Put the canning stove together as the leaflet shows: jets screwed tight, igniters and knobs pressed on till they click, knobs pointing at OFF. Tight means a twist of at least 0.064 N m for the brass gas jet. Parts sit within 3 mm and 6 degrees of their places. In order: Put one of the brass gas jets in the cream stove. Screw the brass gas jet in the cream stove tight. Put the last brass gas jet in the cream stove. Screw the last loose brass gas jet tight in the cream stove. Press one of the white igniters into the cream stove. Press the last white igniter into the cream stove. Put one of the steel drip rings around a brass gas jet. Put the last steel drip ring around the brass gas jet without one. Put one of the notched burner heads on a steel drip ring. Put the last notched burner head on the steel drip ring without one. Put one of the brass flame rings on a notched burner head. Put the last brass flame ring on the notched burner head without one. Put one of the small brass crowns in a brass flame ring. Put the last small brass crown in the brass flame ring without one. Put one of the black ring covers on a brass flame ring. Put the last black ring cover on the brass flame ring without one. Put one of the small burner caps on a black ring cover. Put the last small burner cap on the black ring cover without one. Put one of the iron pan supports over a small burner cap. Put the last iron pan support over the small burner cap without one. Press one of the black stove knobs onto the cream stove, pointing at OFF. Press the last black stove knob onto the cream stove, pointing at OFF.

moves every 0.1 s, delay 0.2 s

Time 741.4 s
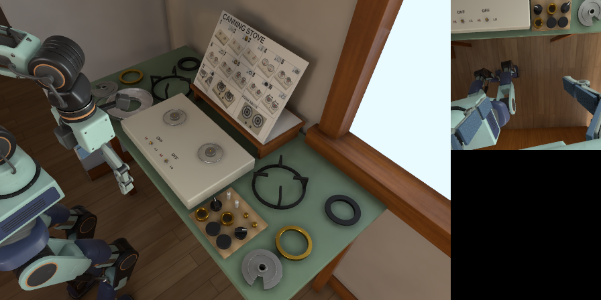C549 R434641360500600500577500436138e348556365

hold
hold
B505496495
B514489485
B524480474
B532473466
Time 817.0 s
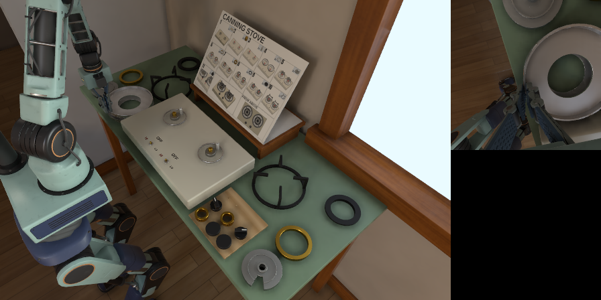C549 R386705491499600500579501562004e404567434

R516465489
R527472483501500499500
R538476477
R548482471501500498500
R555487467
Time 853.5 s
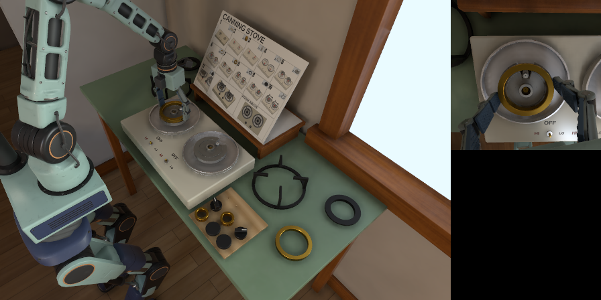C549 R454696474500600500580500440116e410566428

hold
R500490499
R502481496500501500500
R509480489500502500505
R516485480500504500500
R526490470500506500500e502495487
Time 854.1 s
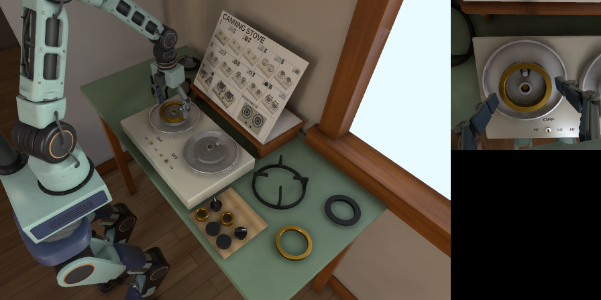C549 R454692473500600500580500439116e409564426

R533494460500509500497e507497489
R539499454500511500500e513499490
R543504450500512500500e518502492
R542507449500513500500e520505495
R542507449500514500500
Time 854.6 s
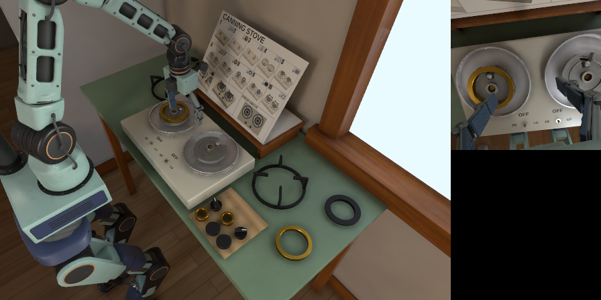C549 R472688453500600500569500428117e414562418

R542506449499515500500
R542506449499515499500
R542505450499515499500
R544504450500516499500
R544504450500516499500
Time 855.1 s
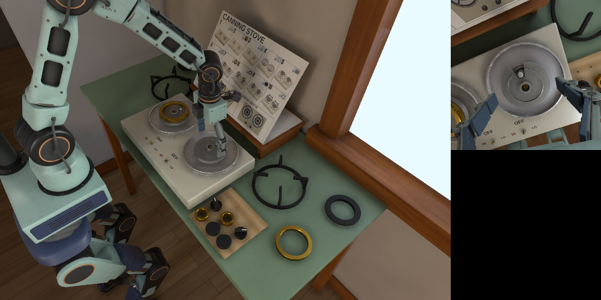C549 R494691425499600500547500412117e428567415

R543505451500516499500
R542506450499516500500
R542507450499515500500
R542506449500515499500
R543506449500515498500e534528483
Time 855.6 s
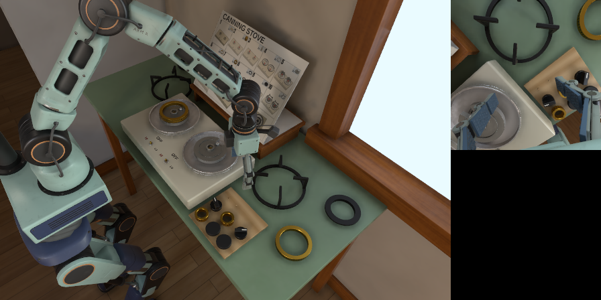C549 R517694397499600500519500402117e447578409

R543506449500514499500e534532481
R541507452500513499500
R538512453499512499500
R534518459500510499500
R527523469500507499500
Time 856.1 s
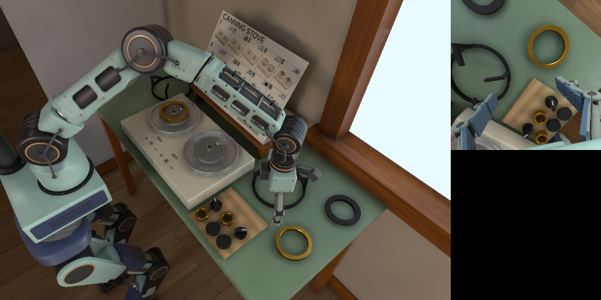C549 R540698370499600501492500400117e466596396

R520527477500506498500
R512527487499504498500
R507522494499503499500
R503512499500501499500
hold
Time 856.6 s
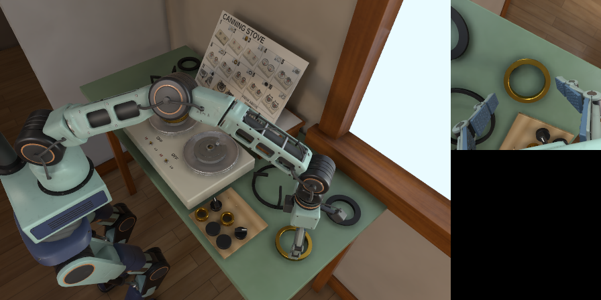C549 R551711356499600500480500402117e475613387

hold
R500500501
hold
hold
R501506499
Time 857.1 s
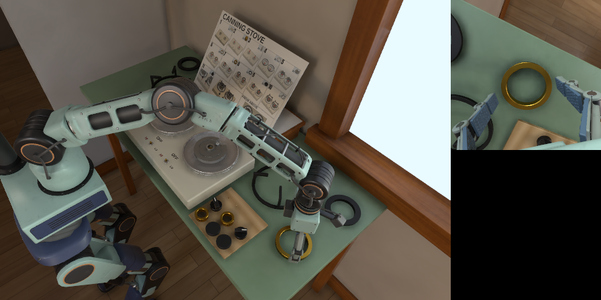C549 R551713356500600501480501402117e475613387

R501512498
R500513498
R500508500500500500460
R500503500500500500460
R500501500500500500460
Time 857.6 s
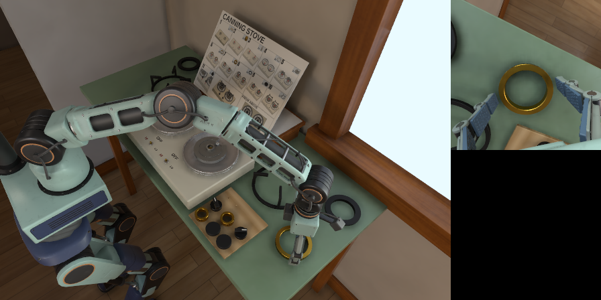C549 R551717355500600501480500402117e475615386

R500500500500500500460
R500500500500500500490
R500500500500500500490
R500500500500500500490
hold
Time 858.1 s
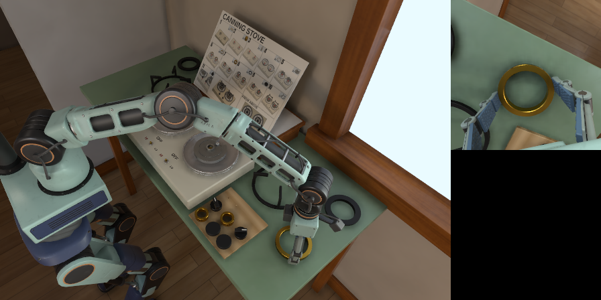C549 R551717355500600501480500402104e475616386

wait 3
R499488500
R498476501500499500500
R496466504500497499500
R491466509500496500500
R485469518500495500500
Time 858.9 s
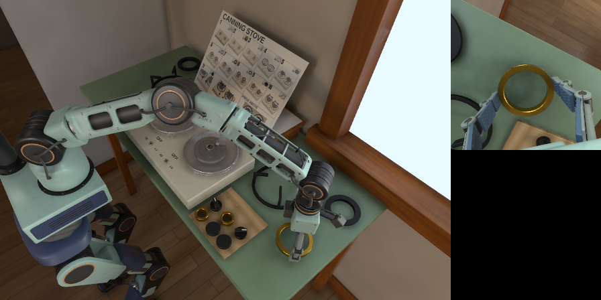C549 R550709356500600501482501402103e473610387

R479473526500494501500e482468523
R471478534499492501500
R465482541499490501500
R461487546500489501500
R461490547501489501500
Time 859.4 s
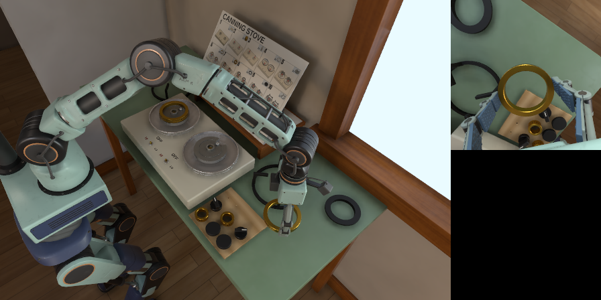C549 R539697369501600500493500400103e465595397

R460492548500489501500
R459492548500488501500
R458492548500488501500
R458492547501489501500
R460492546501489501500
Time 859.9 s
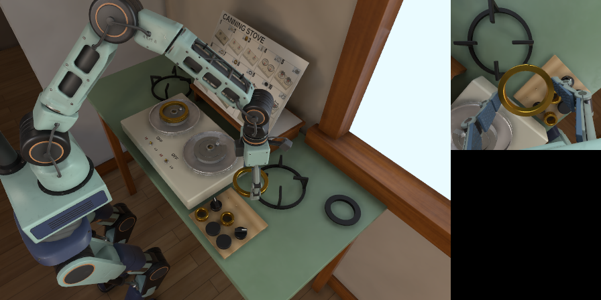C549 R515692398501600500517500401103e442574410

R460493547500489501500e468485511
R463495545500491501500e472489511
R465498543500493501500
R473502534500494501500
R481506525501496501500
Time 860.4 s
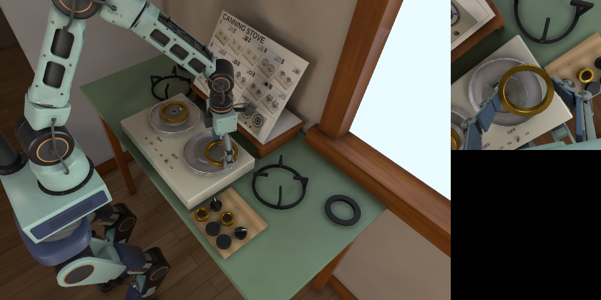C549 R497689421501600500533500406103e428566415

R489511514501498501500
R494513506
R498508502
hold
hold
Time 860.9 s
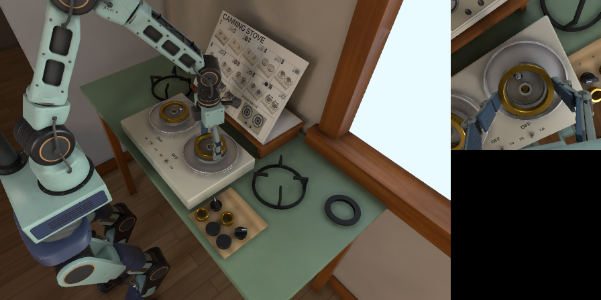C549 R489694430499600500538501408103e424566418

hold
R500501500
R500502500
R500504500
R500505500
hold
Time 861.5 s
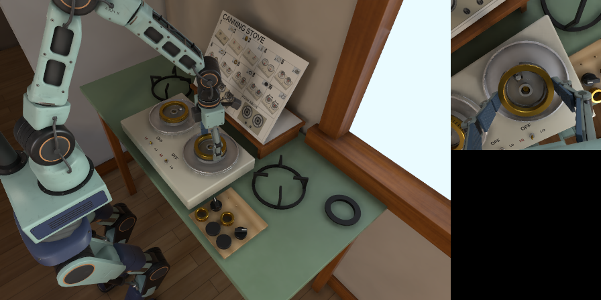C549 R489695430500600501538501408103e425567419

hold
R500501500500500500514
R500501500500500500512
hold
hold
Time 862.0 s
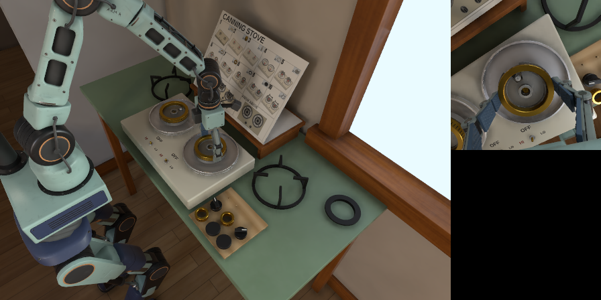C549 R489697430500600500538500408110e426567419

hold
hold
R500491499
R501483497500500500460
R502482490500502500460
R505486481500503500460
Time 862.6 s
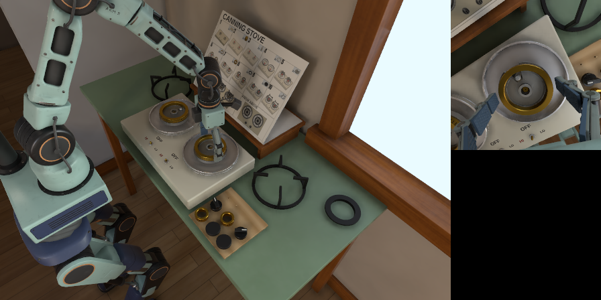C549 R489693430500600501538501408115e424566417

R507490467500505500460
R509494455500508500460
R511499446500511500471
R513504443500512500500
R515508440499513500500
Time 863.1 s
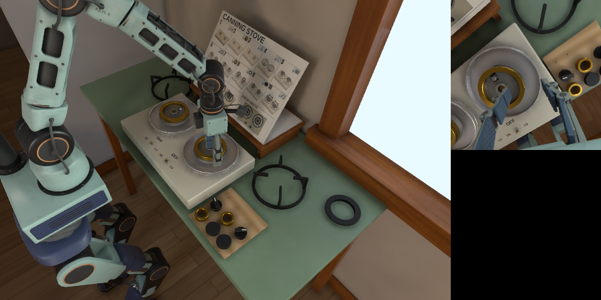C549 R493688410500600501526501404052e425563410

R516510441499513500500
R515513447499512500500
R513517455499511500500
R509522466499508499500e525515495
R507526476500506499500
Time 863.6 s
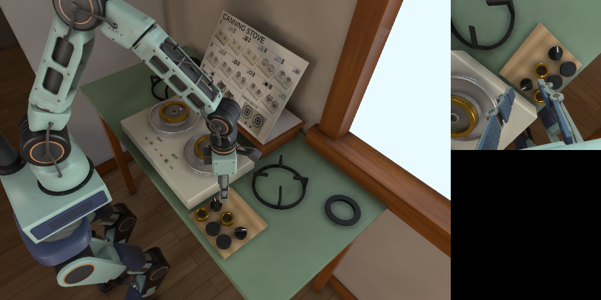C549 R501695381499600501504501400052e437569403

R504524487500504499500
R502521493
R500512498499501500500
hold
hold
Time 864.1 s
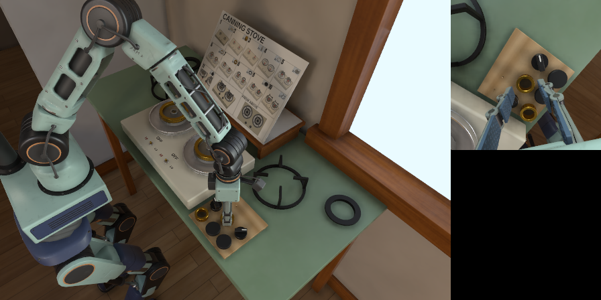C549 R503706373500600500497500400052e446575402

hold
R500508501
R501515502
R501515501
R500510500500500499460
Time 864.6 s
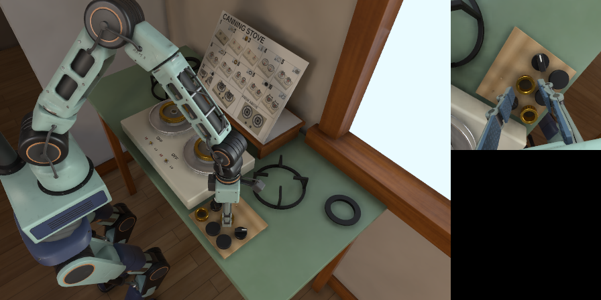C549 R503709374500600500497500400052e448576402

R500505500500500499460
R500502500500500500460
R500500500500500500460
R500500500500500500490
R500500500500500500490
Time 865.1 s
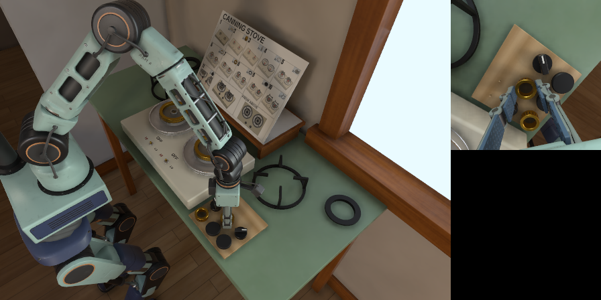C549 R503712374500600500497500400042e450578402

R500500500500500500490
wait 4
R500489500
R500478502
R498474508500498500500
R496476517500496500500
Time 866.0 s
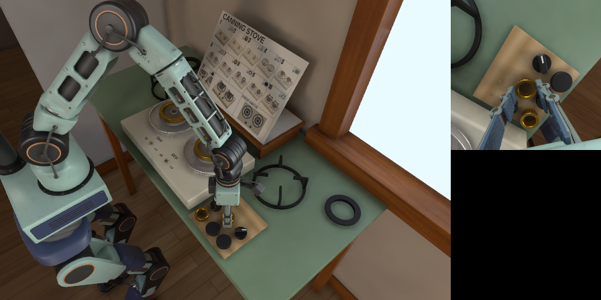C549 R503709374500600500497500400041e449577402

R492476531500492501500
R488474543500488501500
R486474551500485500500
R484475556500483500500
R484476558500483500500
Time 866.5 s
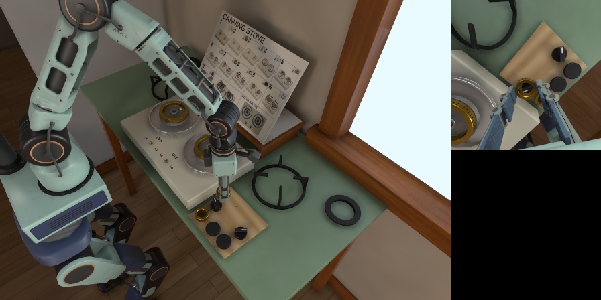C549 R499695390501600500512500401041e436568406

R485479558500483501500
R486484554501485501500
R487490548501488500500
R490501536501492500500
R494509526501494500500e500504513
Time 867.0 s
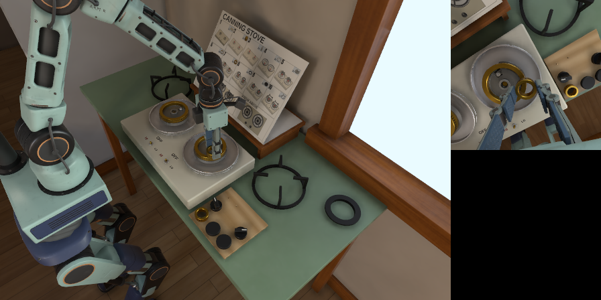C549 R490684422501600500542499409041e420562411

R498514515e505506513
R499515507500499500500e507506509
R500509502
hold
R500500500
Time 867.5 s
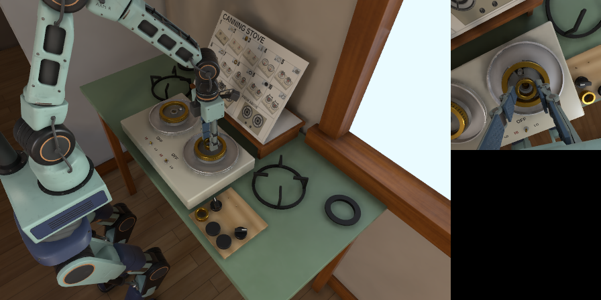C549 R489690430501600500547499412041e421564416

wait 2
R500501500
R500503500500500501500
R500507500
R501509500
R500507500
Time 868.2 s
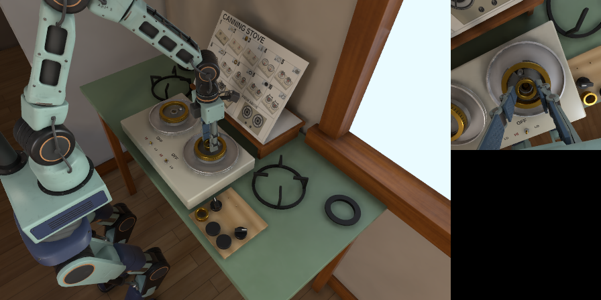C549 R489691430500600500547500412041e422564417

hold
R500501500
hold
R500501500500500500514
R500501500500500500506
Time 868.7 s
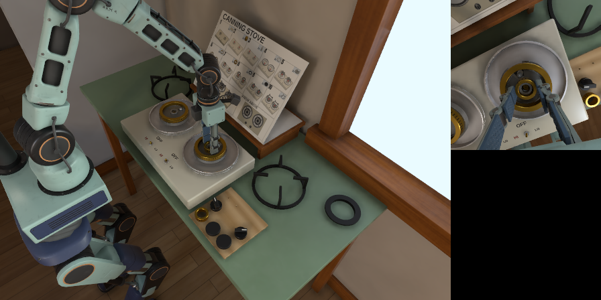C549 R489693430500600500547500412041e424565418

R500501500
hold
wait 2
R500491500
R500483498500499500504
R499483491500496500500
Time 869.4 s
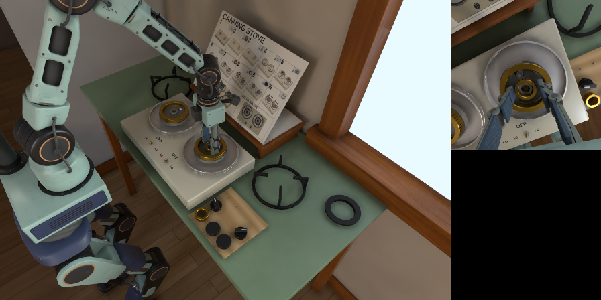C549 R489693430500600500547500412048e423565417

R498489481500492500500
R497495466500484500500
R496499453500476500500
R495504445500468500500
R493508439500462500500
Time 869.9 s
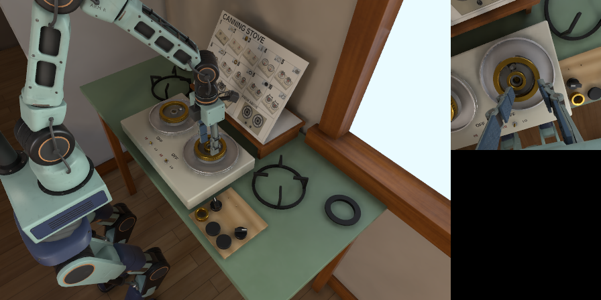C549 R488687419500600500563500422052e420561408

R493511439500461500500
R494513443499463500500
R496515451499469500500
R496515461499476500500
R498516473499485500500
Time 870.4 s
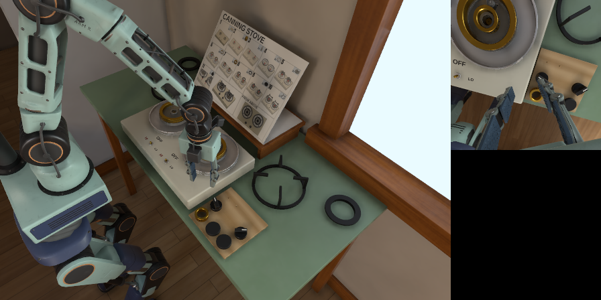C549 R484692388500600501598500478052e423560395

R499516485499492500500
R499510493
hold
R500500500
hold
